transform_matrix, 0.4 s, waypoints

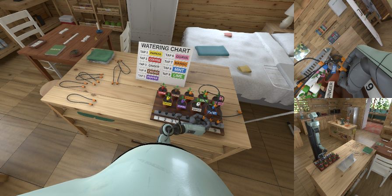R 532 -240 892, 88 -46 -15, -46 -89 2, 0, tips 22 43 128, 25 67 131, 9 54 76, -13 52 68. Base. Camera 102 19 1548, 59 15 -79, 25 -97 0
matrix: 0.147 -0.459 0.876 0.532 -0.053 -0.888 -0.456 -0.240 0.988 0.020 -0.155 0.892; gripper: 0.000; thumb: 0.022 0.043 0.128; index: 0.025 0.067 0.131; middle: 0.009 0.054 0.076; ring: -0.013 0.052 0.068
base: 0.000 0.000 0.000

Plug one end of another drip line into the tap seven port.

matrix: 0.147 -0.458 0.877 0.532 -0.053 -0.889 -0.456 -0.240 0.988 0.021 -0.155 0.888; thumb: 0.025 0.058 0.121; index: 0.028 0.051 0.120; ring: -0.013 0.051 0.068
